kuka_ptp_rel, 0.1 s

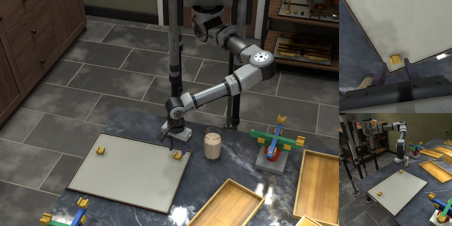R joints -39 94 103 111 91 77 -44, 684 -123 56, 0 0 -100, -47 -89 0, 46. Torso joints 568. Base. Camera 1881 -45 1358, -73 -6 -68, -5 100 -4

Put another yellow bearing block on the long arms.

PTP_REL {A1 0.04, A2 -0.68, A3 0.70, A4 -0.32, A5 0.65, A6 -0.60, A7 -0.11}
